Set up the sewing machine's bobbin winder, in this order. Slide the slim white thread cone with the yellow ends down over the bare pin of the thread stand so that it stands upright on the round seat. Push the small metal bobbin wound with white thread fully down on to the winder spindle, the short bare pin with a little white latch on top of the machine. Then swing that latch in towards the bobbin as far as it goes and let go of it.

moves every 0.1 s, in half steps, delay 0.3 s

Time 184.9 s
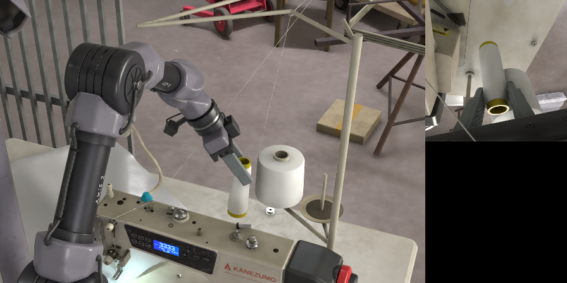C535 R521728543549587506489499599037e461629476

R582424470506480485500
R589436491506484482500
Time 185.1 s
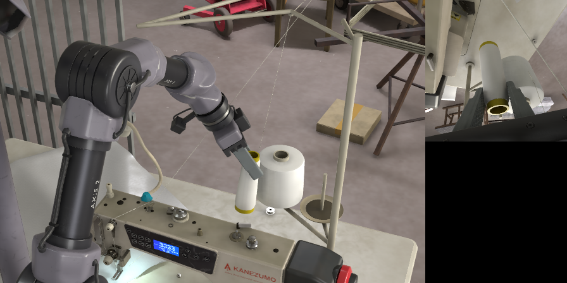C535 R525719537548587512477500597037e461624466

R596448511506486485500
R595464535502484490500
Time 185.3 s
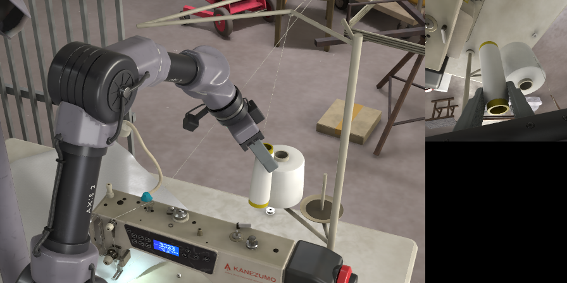C535 R532711533549586517467500594037e460621459

R588478552500482497500
R568488553500482500500
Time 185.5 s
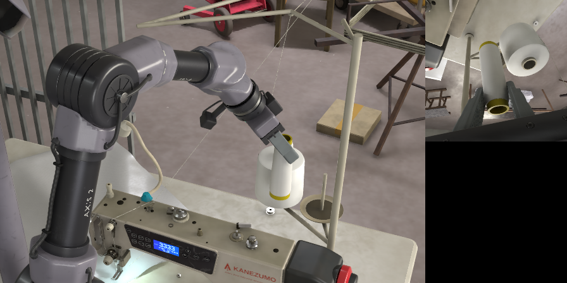C535 R542704531552582523461500592037e461621456

R550494544500486503500
R530498530500490503500
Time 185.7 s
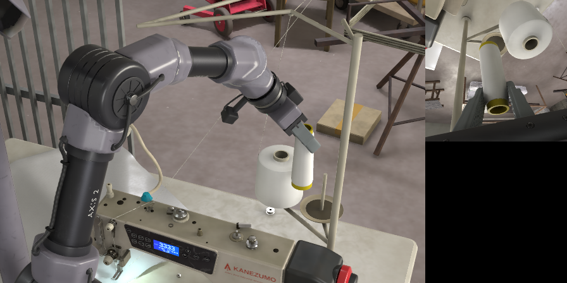C535 R552699534553580526456500590037e466623458

R518500519500494500500
hold
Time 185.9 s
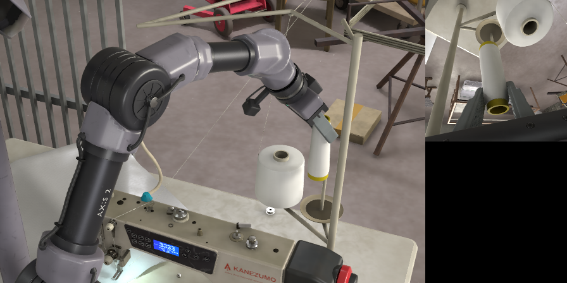C535 R560698540551581529450501586037e472626463

R500500503
hold
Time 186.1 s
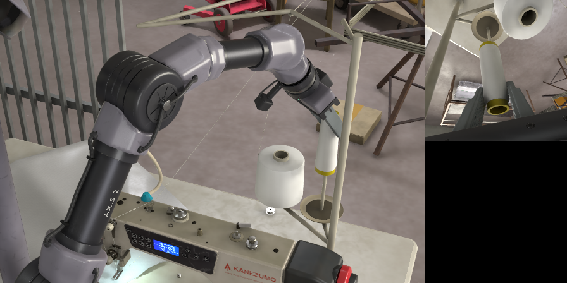C535 R564698543548582531446500584037e476629466

hold
R500510500
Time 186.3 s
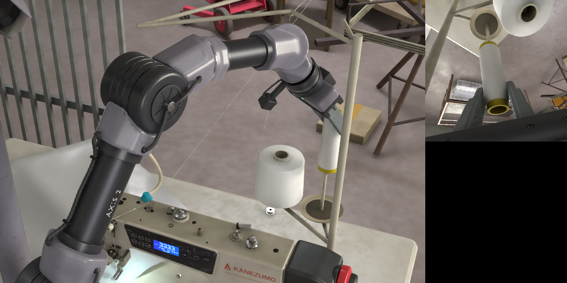C535 R565698544548582531445500584037e477630466

R498520501
R500540503
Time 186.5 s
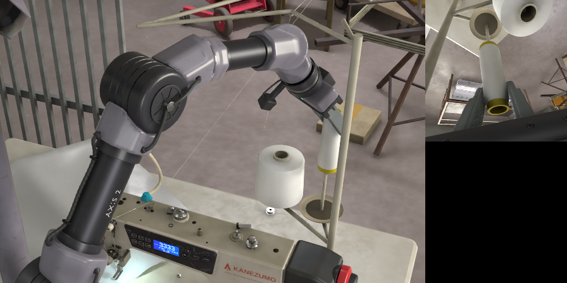C535 R565698544549582531445500584037e477630466

R501556502
R501568502
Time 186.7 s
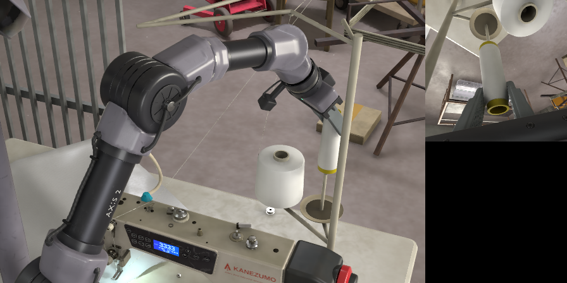C535 R565698544548582531445500584037e477630466

R500570500
R499568498
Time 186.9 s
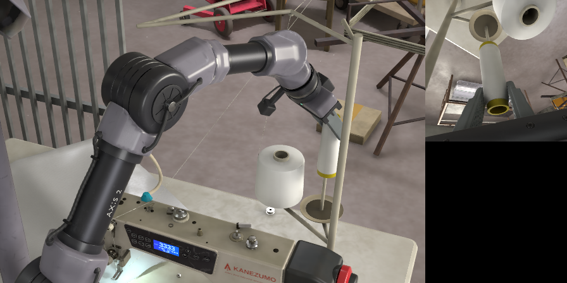C535 R565702544548582531446500584037e477631467

R500562500
R500552500
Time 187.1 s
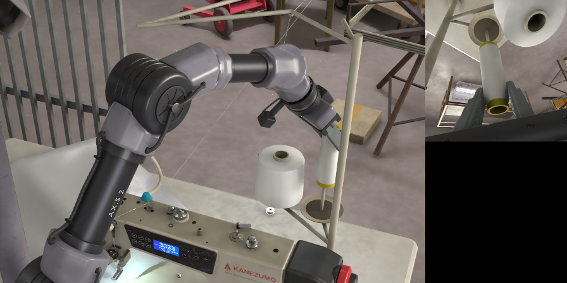C535 R565710545549582531445500584037e479632468

R498538501
R499526498
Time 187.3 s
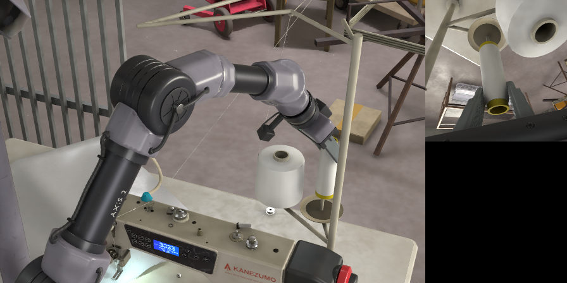C535 R565718545549582531445500584037e480633470

R499516498
hold
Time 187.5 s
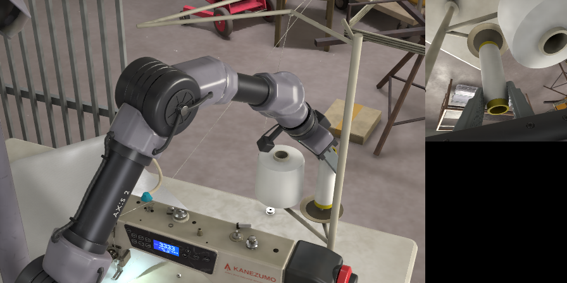C535 R565724545549582531445500584037e481635471

R500502500
hold
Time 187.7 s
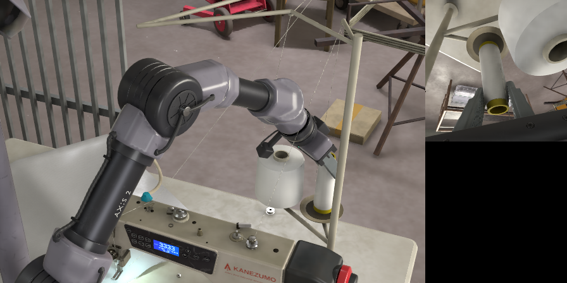C535 R565727545549582531446500584037e482636472

hold
R500504500500500500514
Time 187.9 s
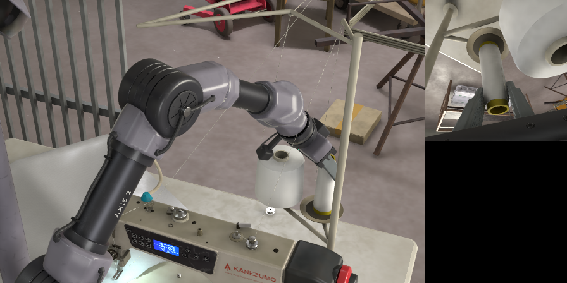C535 R565727545549581531445500584037e482636472

R500504500498500501513
hold
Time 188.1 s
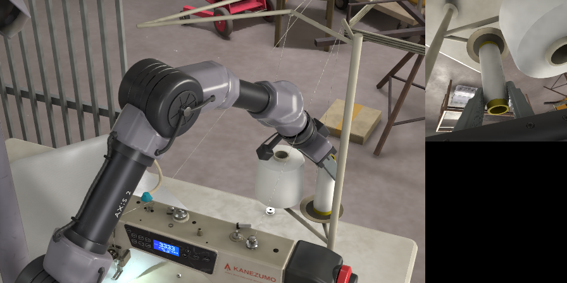C535 R565727545549582531445500584037e482636472

hold
hold
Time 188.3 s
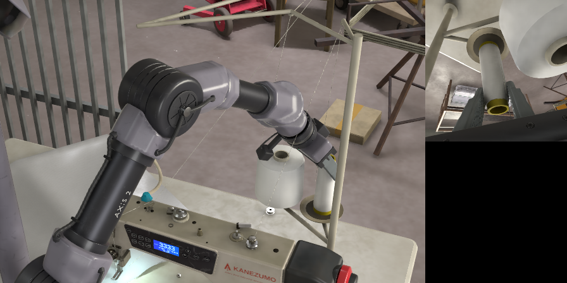C535 R565727545549581532445500584037e482636472

hold
hold
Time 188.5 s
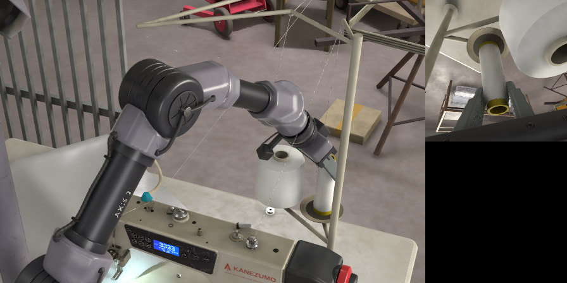C535 R565727545548582531445500584037e482636472

hold
R495484497
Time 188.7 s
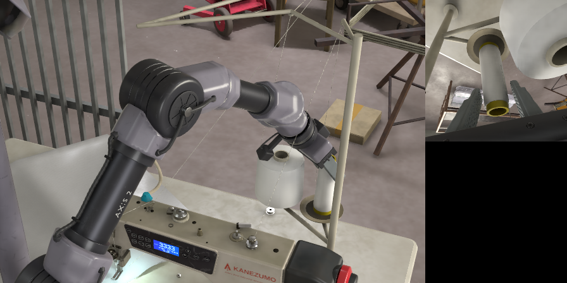C535 R565728545548582531445500584050e483636472

R486464493
R472438492
R464424501500502500500
R467446538500504500500
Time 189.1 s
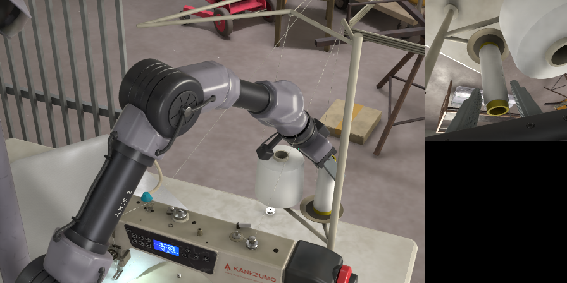C535 R565727544548582531445500584050e482635472

R474480579500506500500
R480514598498510501500
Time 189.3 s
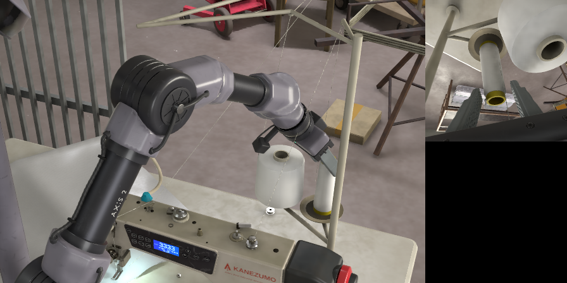C535 R562720544548582531445500584050e479632469

R481532599498510501500
R481544596500510500500
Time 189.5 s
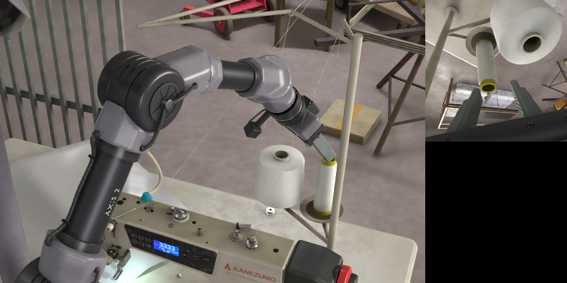C535 R558713546549581531447500585050e476631469

R480552592501512502500
R476560583501516502500
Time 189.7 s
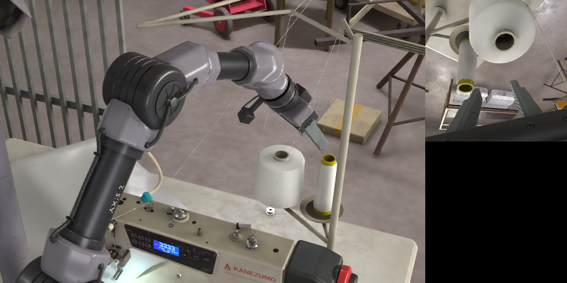C535 R556714557550582528450501587050e477636477

R470568570501520502500
R467584551501520502500
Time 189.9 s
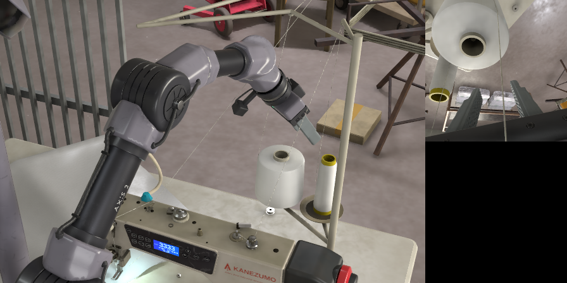C535 R554719567550583525453501588050e478643485

R467596535500518503500
R470600523500514503500
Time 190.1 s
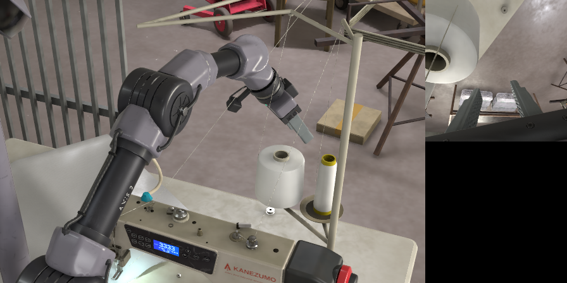C535 R552725577551583522459501591050e478653494

R470602517501510502500
R474604509501506502500
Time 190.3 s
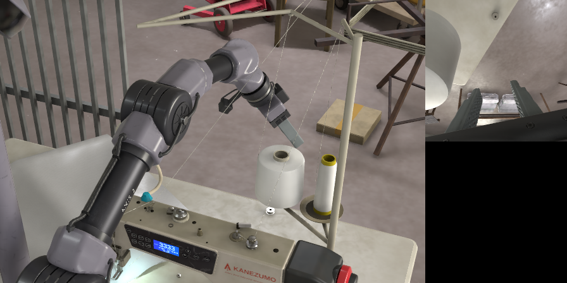C535 R548734582551584518467501594050e478662500

R478604502500504500500
R483604498
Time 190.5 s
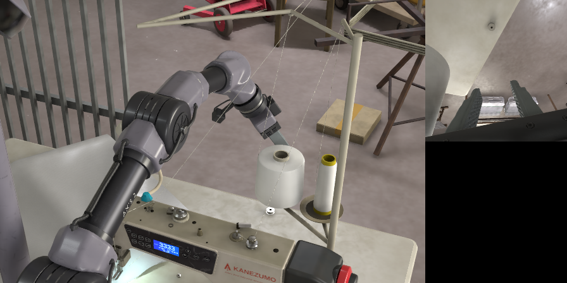C535 R544745585551585514472501596050e477670505

R486598496
R489582496503500500500
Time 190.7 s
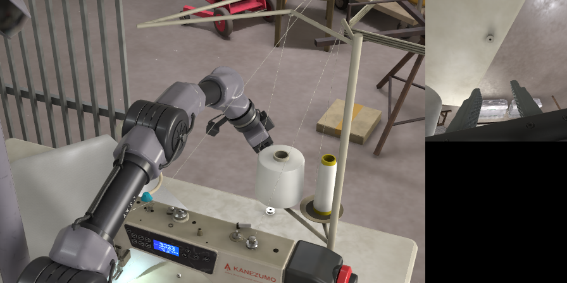C535 R541756586551585513475501597050e476676508

R493562501
R497540503
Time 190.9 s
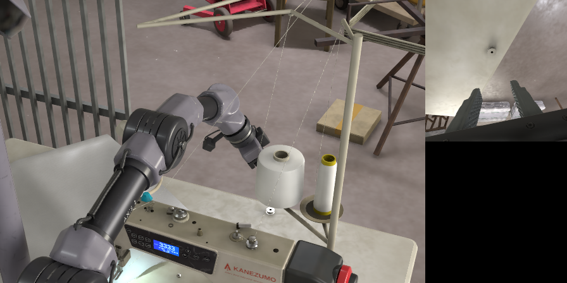C535 R540768586552585512476501597050e476682509

R498522501
hold
